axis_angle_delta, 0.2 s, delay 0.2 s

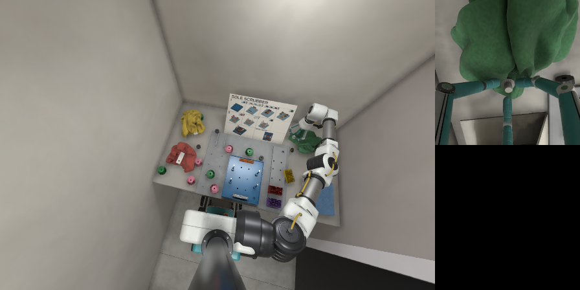R 681 -446 820, 0 0 -100, -76 64 0, 28, tips 0 -21 200, 18 10 199, -18 10 199. Base. Camera 46 0 1918, 40 7 -92, 16 -99 -1

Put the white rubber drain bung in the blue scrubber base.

position: 0.0 0.0 0.3; rotation: 0.02 0.02 1.00 3.5; gripper: 1.7; thumb: 0.0 0.7 -0.2; index: -0.8 -0.4 -0.2; middle: 0.7 -0.4 -0.2
base: 0.0 0.0 0.0
